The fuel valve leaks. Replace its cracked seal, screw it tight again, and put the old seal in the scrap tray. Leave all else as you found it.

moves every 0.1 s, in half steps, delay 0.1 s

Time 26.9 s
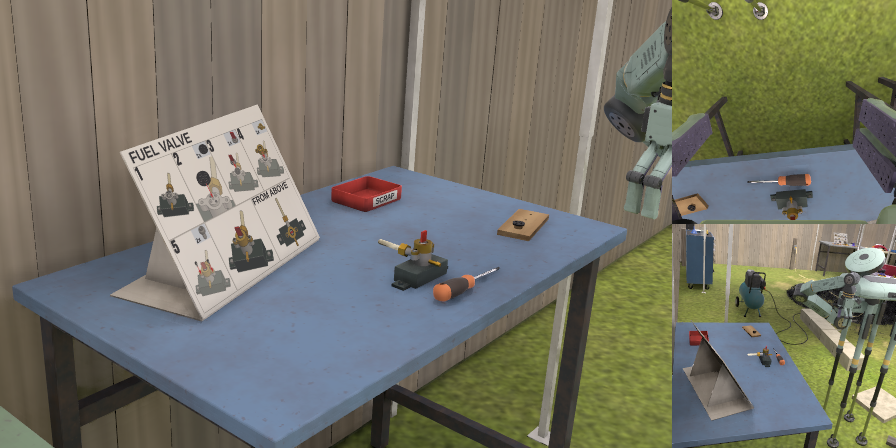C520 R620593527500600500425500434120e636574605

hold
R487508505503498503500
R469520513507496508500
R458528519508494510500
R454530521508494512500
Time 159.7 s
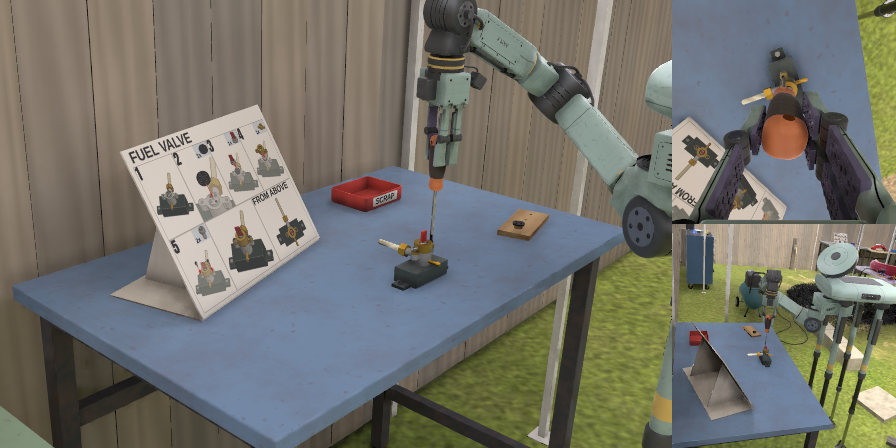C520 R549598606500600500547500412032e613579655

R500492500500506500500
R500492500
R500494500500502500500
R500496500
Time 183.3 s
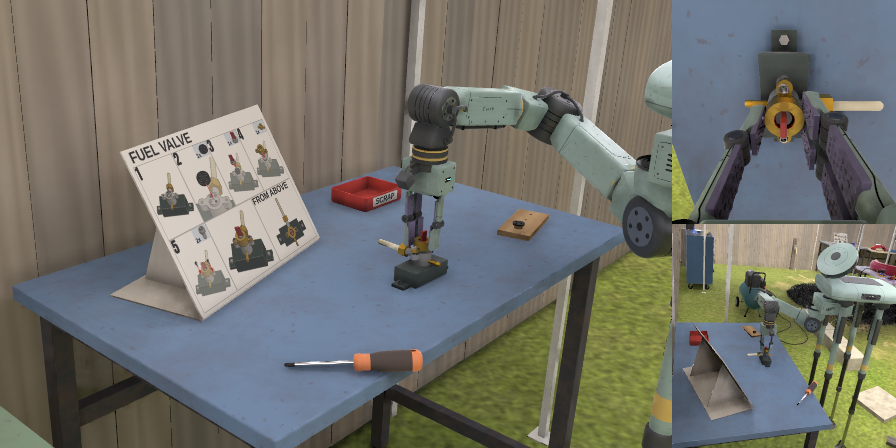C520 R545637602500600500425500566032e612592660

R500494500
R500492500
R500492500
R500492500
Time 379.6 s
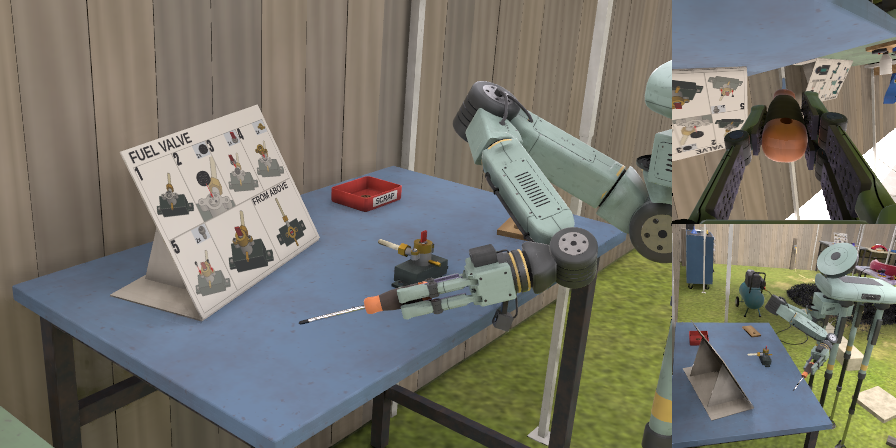C520 R532634526403526496502491400031e568581608

R489566468509500523500
R495556477502500520500e474544426
R501542485499500513500e487522441
R502530489499500506500e496506454
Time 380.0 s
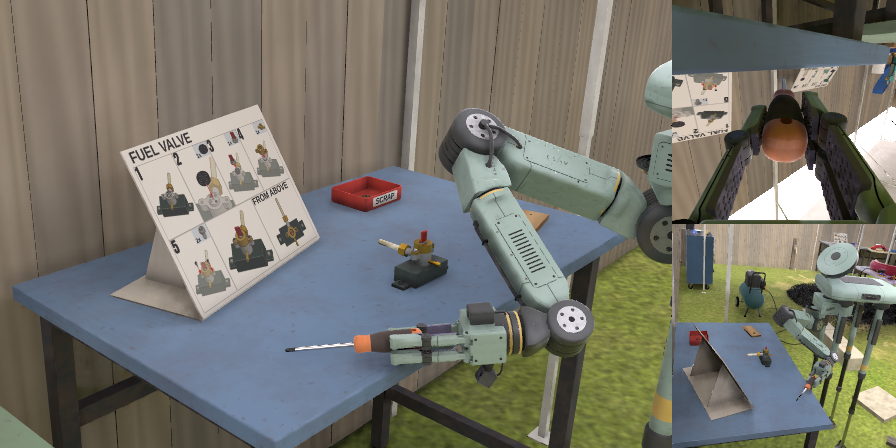C520 R529648519400509496504500400031e561590589

R501516494e499500476
Re500500492
hold
hold
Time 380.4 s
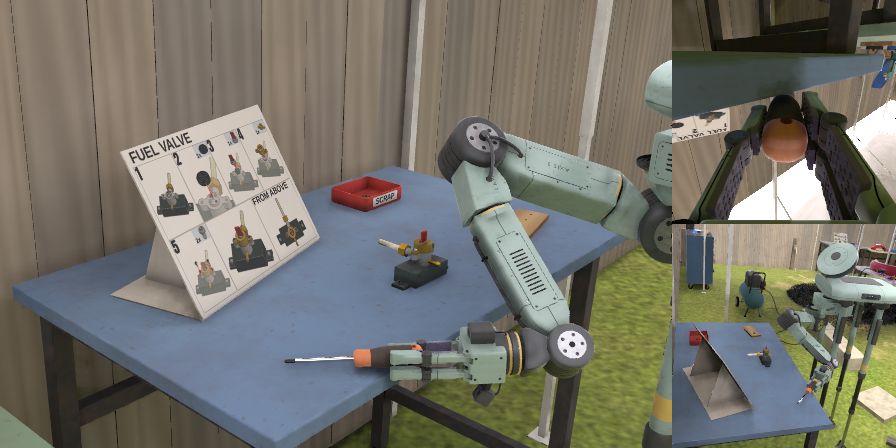C520 R529652517400506496504500400031e560591582

R500502500
R500504500
R500504500
R500504500
R500504500
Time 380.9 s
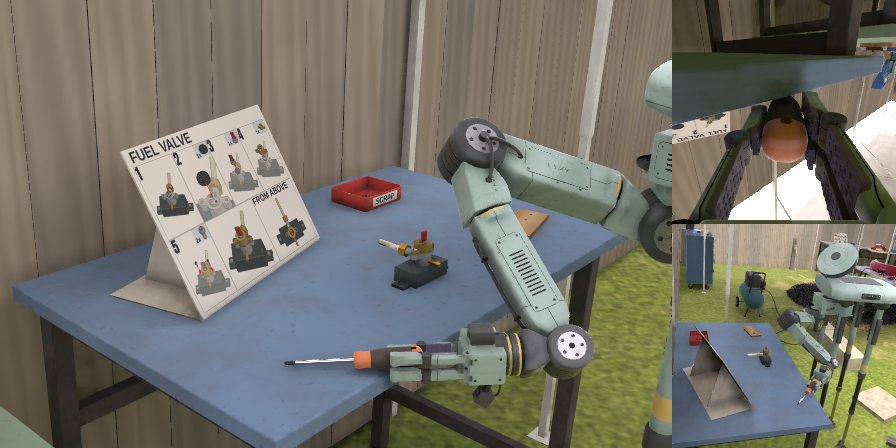C520 R529653517400506496504500400031e560591582

R500504500e501498494
Re502496491
hold
hold
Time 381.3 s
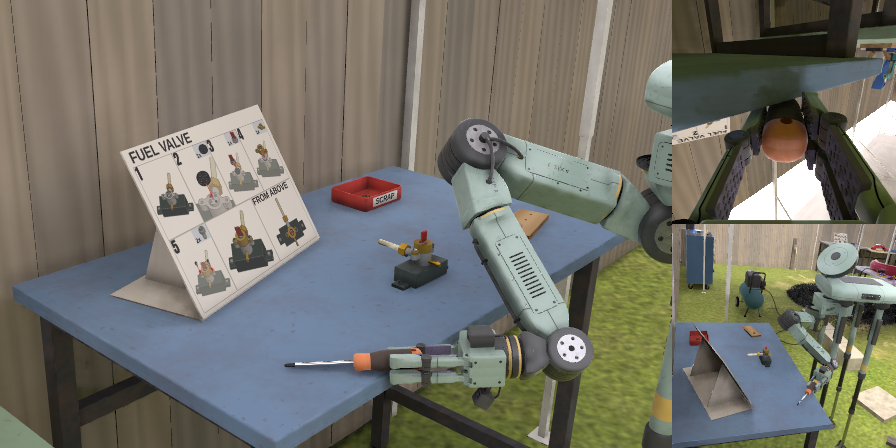C520 R529654517400506496504500400031e560591581

R500500500
R500502500500500500519
hold
hold
hold
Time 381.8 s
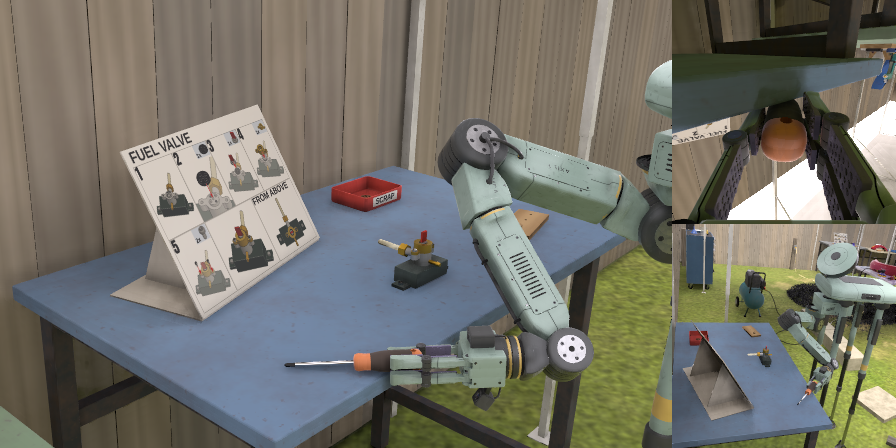C520 R530654517400506496504500400036e560591581

hold
hold
hold
hold
R500498500501500496500
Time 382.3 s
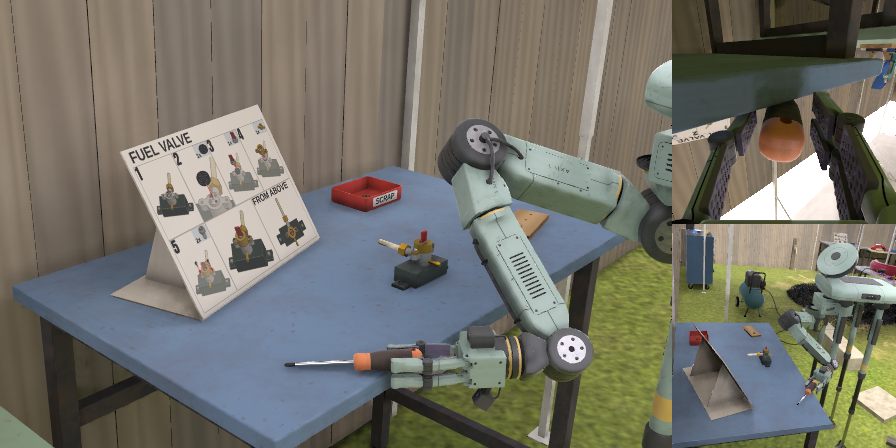C520 R529654517400506496504500400050e560591581

R502498500500500490500
R502496500501500484500
R500498500502500481500
R500496500502500479500
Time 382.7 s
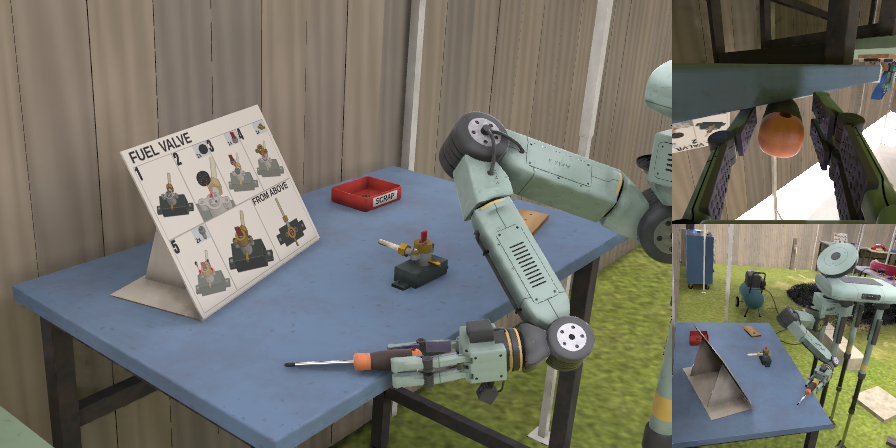C520 R530653517401515496504500400050e561589584

R500496500501500477500
R500496500500500473500
R500496502500500473500
R500496500500500471500e506500548
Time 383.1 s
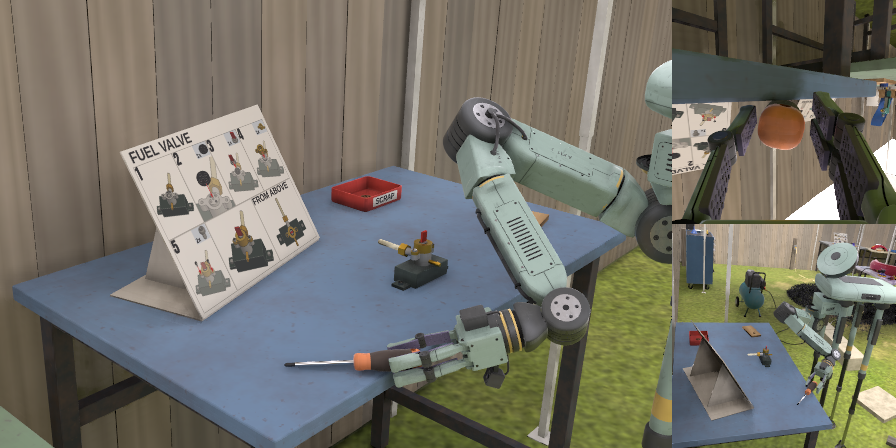C520 R530653517406533497504500400050e563585591

R500498500502500469500e500524555
R498498502502500469500e499534551
R498496500502500469500e497536546
R498496500501500467500
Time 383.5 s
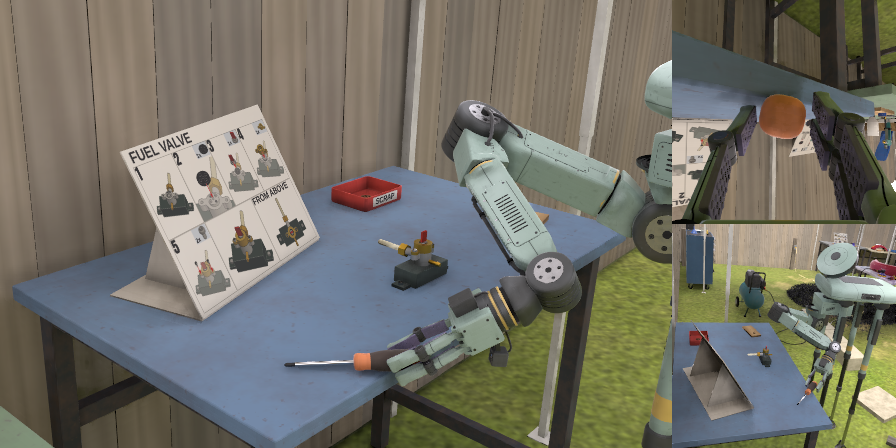C520 R530652517416554497503500400050e564588601

R496498501501500467500
R496498499501500467500
R498498500501500467500
R498500500501500467500
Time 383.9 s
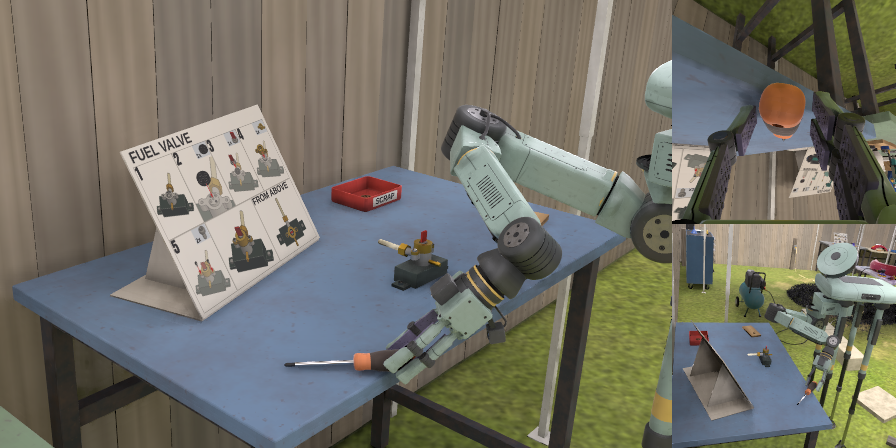C520 R529651517432574498503500400050e564591607

R496500501501500467500
R496500501501500467500
R498500500501500467500
R498500500501500467500
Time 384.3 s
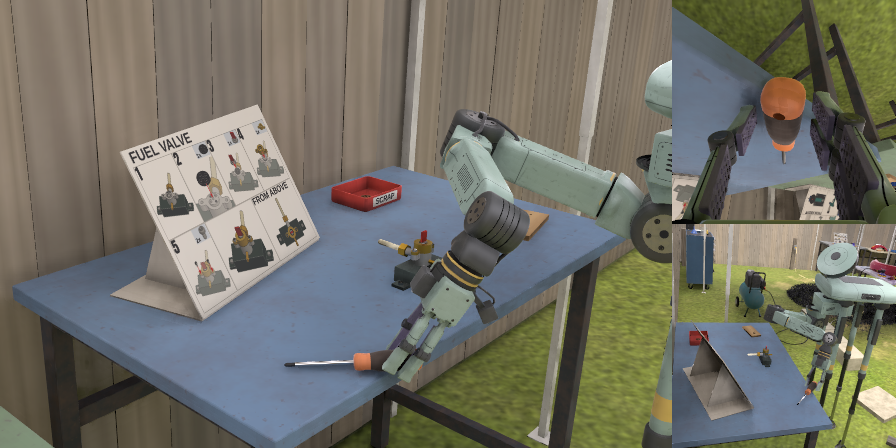C520 R529651517453588498504500400050e564593609

R498502500502500469500
R498502498500500471500
R498502500500500473500
R498502500503500475500
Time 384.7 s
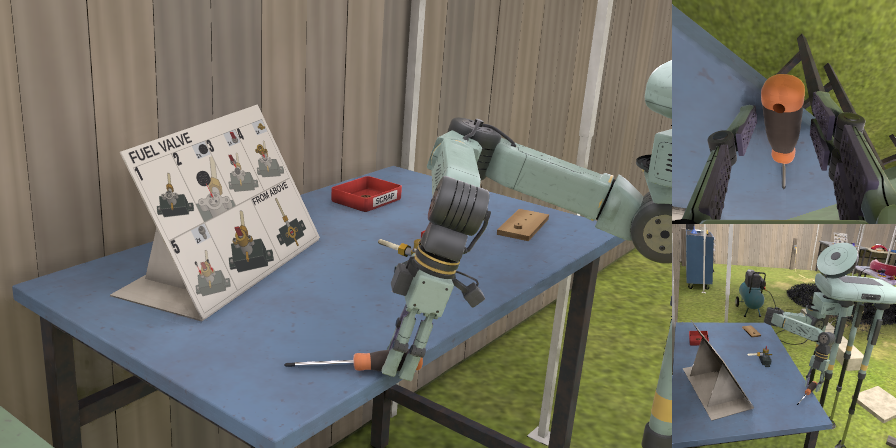C520 R528651517475597499504500400050e563596607

R498502500501500477500e495502485
R498502500502500479500
R498500500500500482500
R498502500501500484500
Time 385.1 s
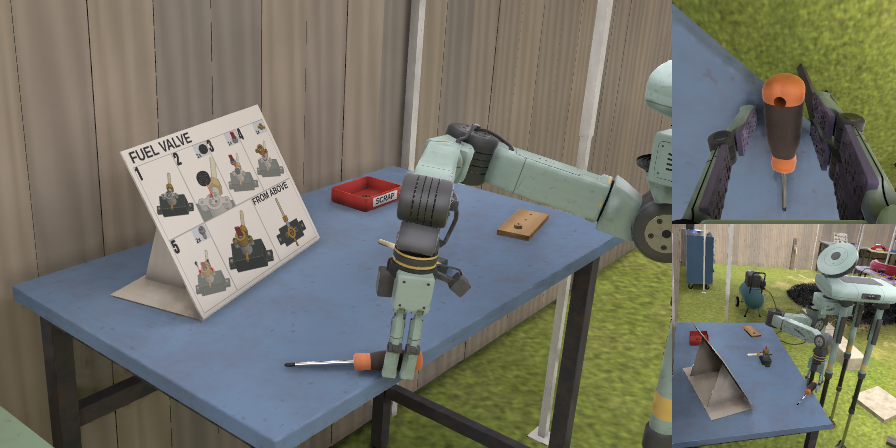C520 R528652518492600500504500400050e561597604

R500502500501500485500
hold
R500500500
R498500500500500500500
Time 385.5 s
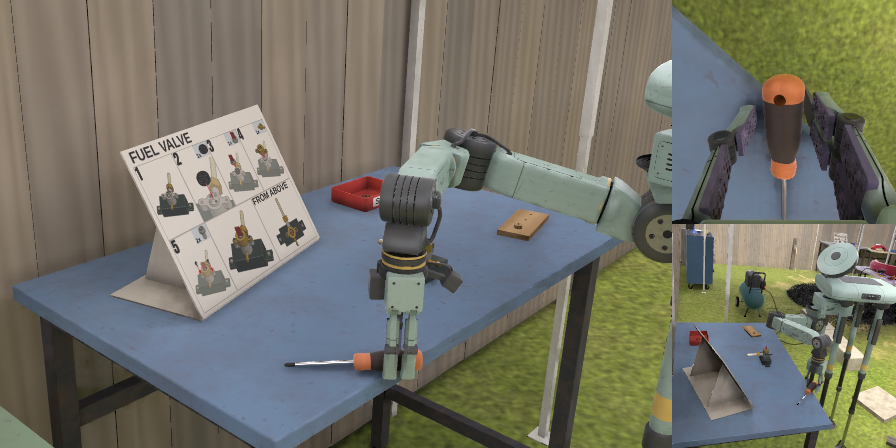C520 R528652518500600500504500400050e560599602

R498500500500500500460
R500500500500500500460
R500500500500500500460
R500500500500500500460
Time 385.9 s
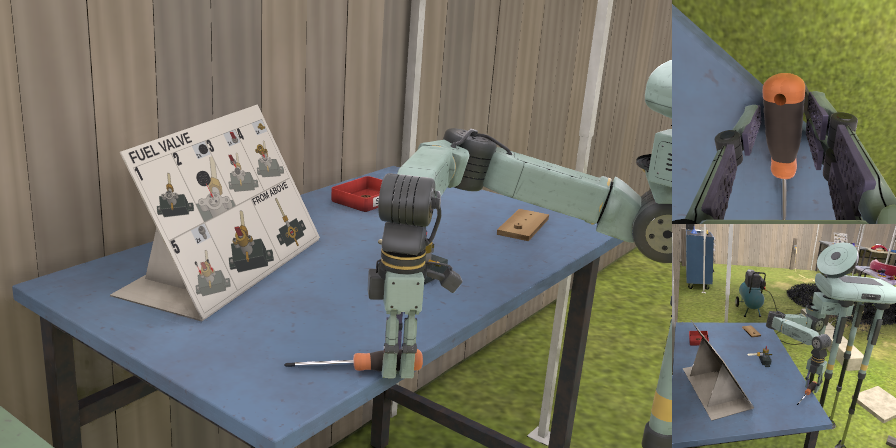C520 R528652518500600500504500400038e560599602

R500500500500500500466
hold
hold
hold
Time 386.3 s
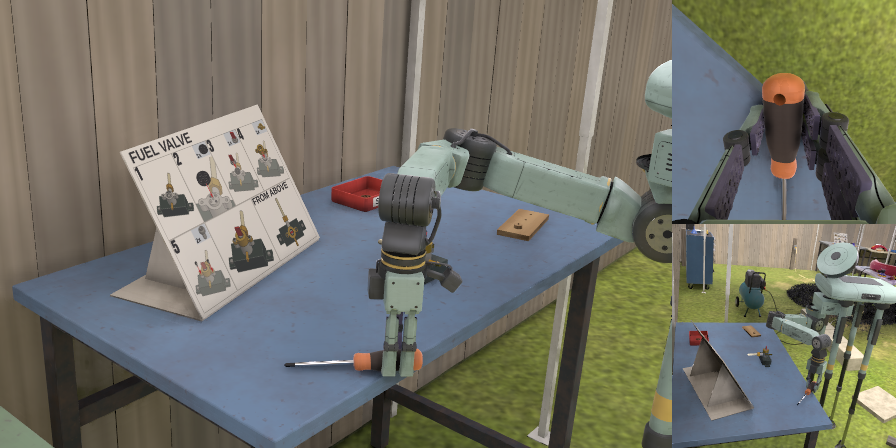C520 R528652518500600500504500400032e560599602

hold
hold
R500492500
R500486502
R500482502
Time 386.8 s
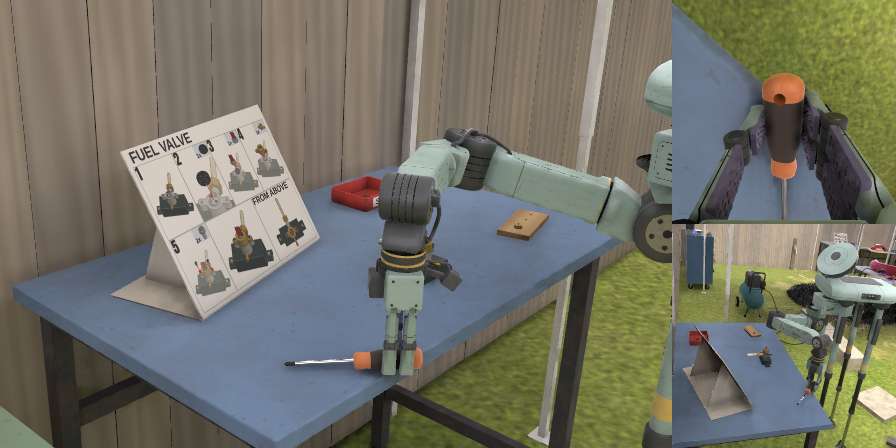C520 R528651518500600500504500400032e560599602

R500482502
R500478502
R502476502
R503476503
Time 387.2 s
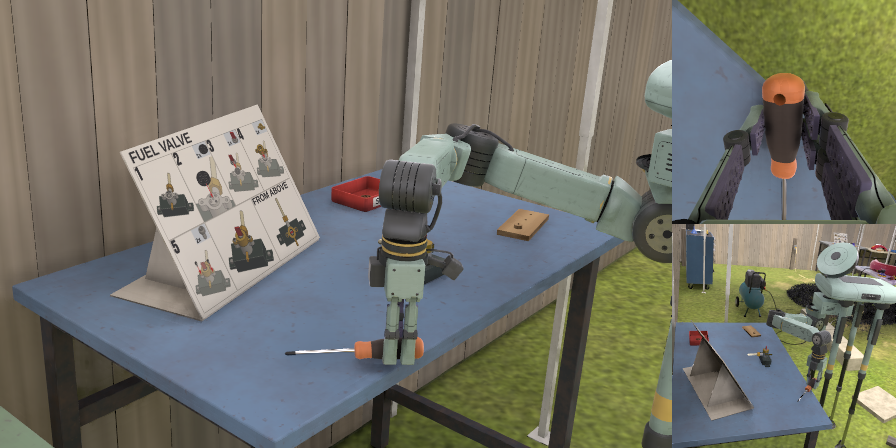C520 R528647518500600500504500400032e561597602

R501474506500502500500
R502474508500508500500
R504472509500516500500
R504472509500520500500
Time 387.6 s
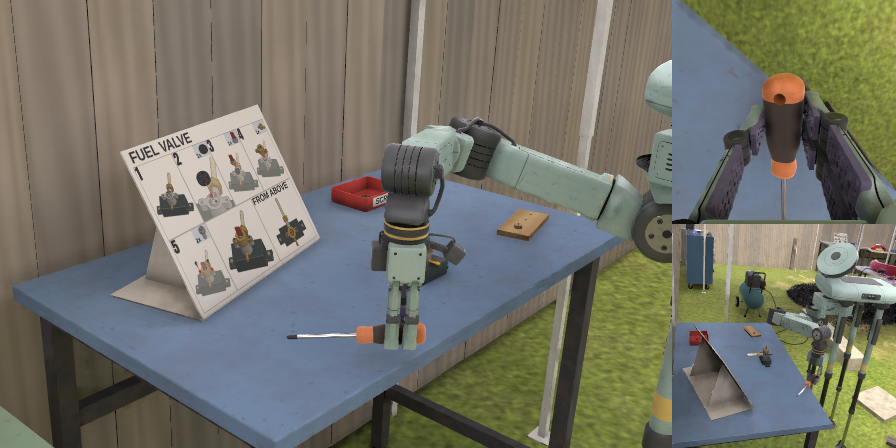C520 R528641520500600500500500400032e562594602

R506472511500524500500
R507474513500526500500
R507472515500526500500
R508472519500528500500
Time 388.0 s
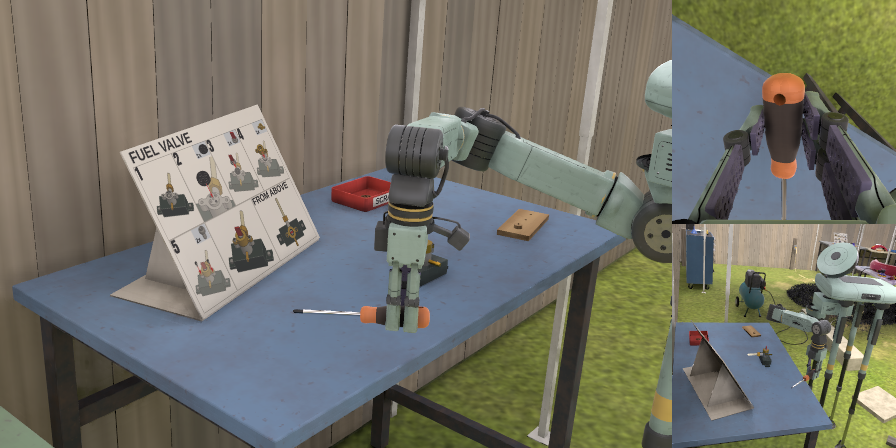C520 R530635522500600500481500402032e563591604

R509474521500528500500
R509474523500528500500
R511474522502530500500
R512476526502532500500
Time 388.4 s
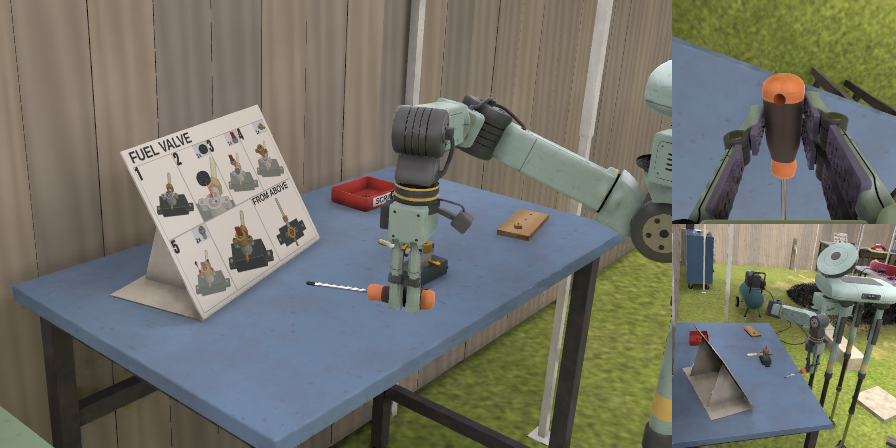C520 R532629527500600500460500408032e566586608

R512476526500532500500
R511476530500534500500
R513478532500532500500
R515480532500532500500
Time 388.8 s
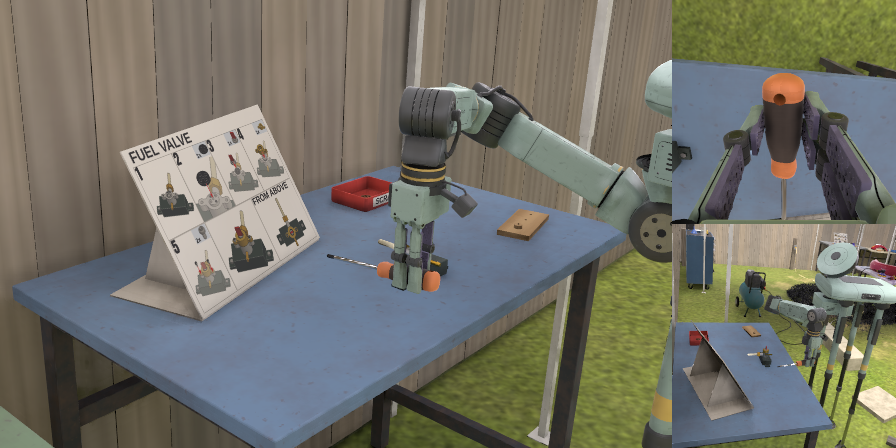C520 R534624533500600500438500421032e570582613

R515480532500534500500
R515482534500534500500
R516486535500534498500e518498529
R516488537502536500500e511512530
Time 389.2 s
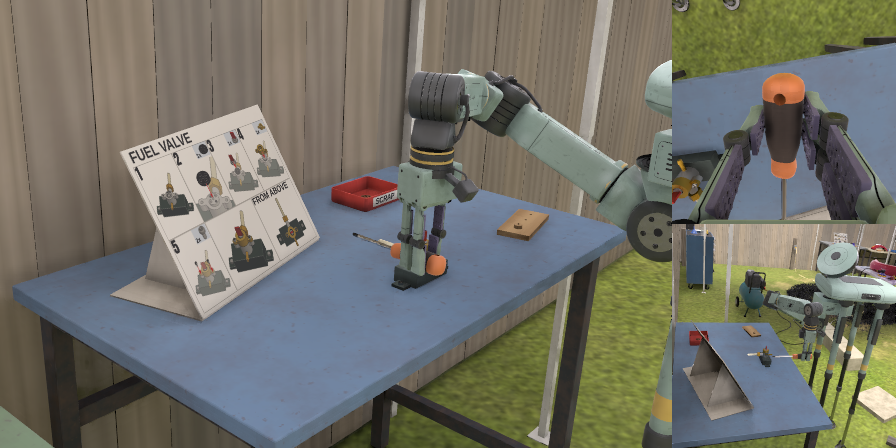C520 R538620540499600499420499440032e575578620

R516490537502536500500e515506532
R516490537500536500500
R516492537500536500500
R516496537500534498500
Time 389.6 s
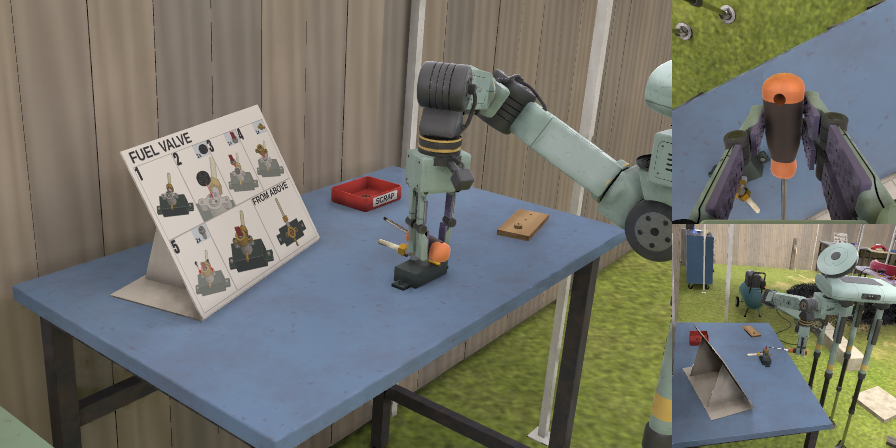C520 R542618548499600500407499464032e580578627

R514498538502536498500
R516498535502536500500e520504528
R515500534500534500500e513520530
R514504536500534500500e519514531
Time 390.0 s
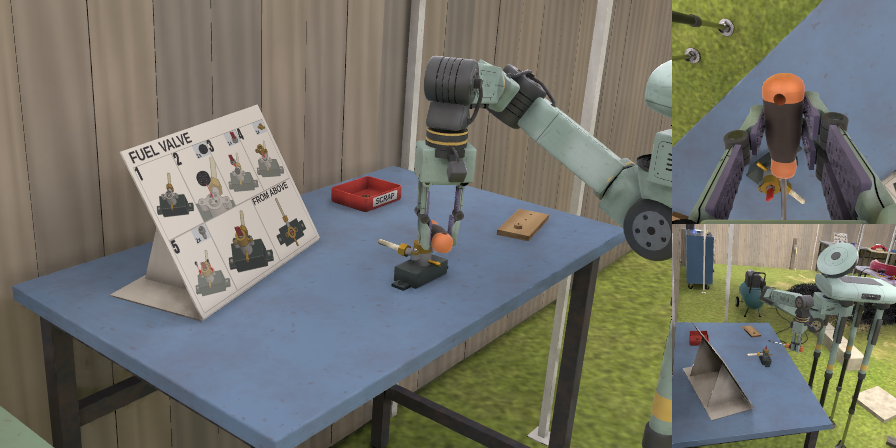C520 R545617556499600500400499490032e586577634

R514506538500536500500
R515508534502534500500
R513510532502534498500
R513512532500536498500
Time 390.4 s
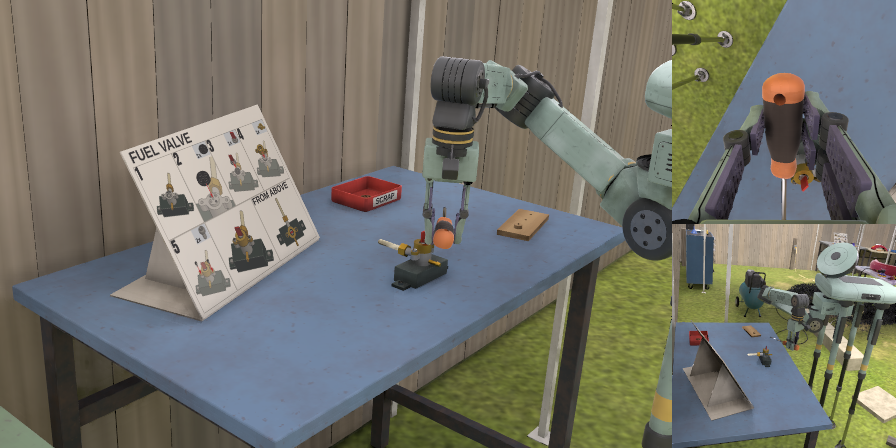C520 R549619564500600500401500517032e591578640

R513514530500534500500
R512516526500532500500e519512522
R512518526500534500500e509528525
R510520527502532500500e513520522
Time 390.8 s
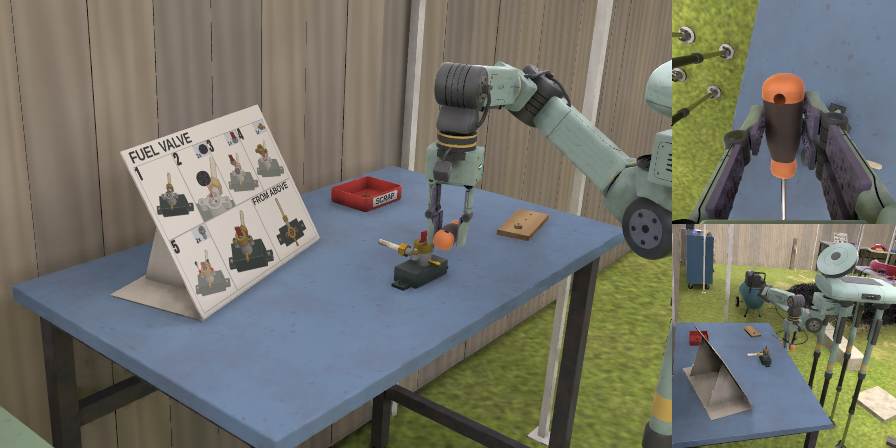C520 R551623570500600499409500543032e597579646

R509522525502532500500
R509522521500530500500
R508524519500528500500
R508524519500516500500
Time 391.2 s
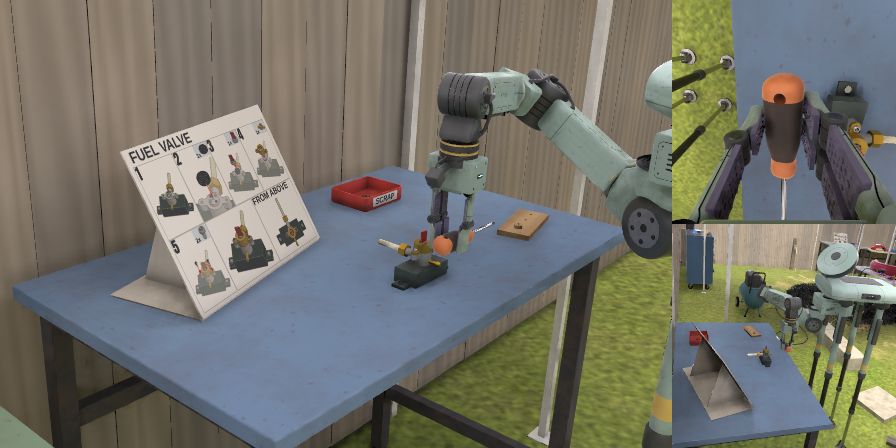C520 R553628576500600500422500563032e602581650

R508526517
R505528513
R504528511
R504528511
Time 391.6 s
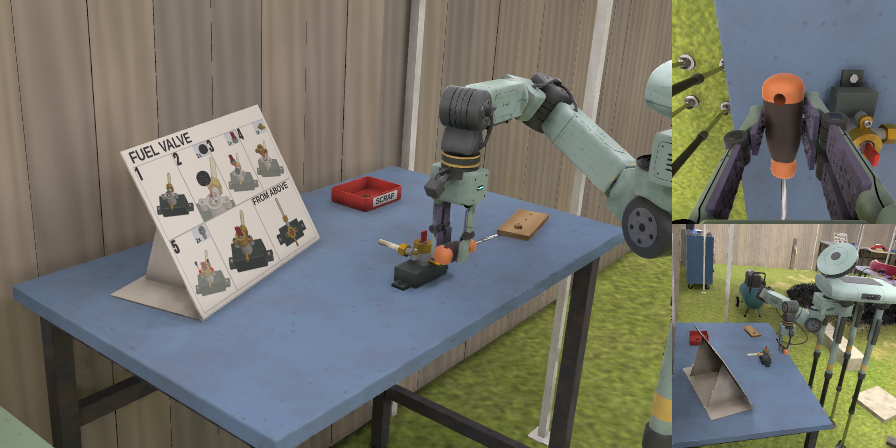C520 R555634579500600500425500566032e605584653

R504528509
R504526507
R504528507
R501526506
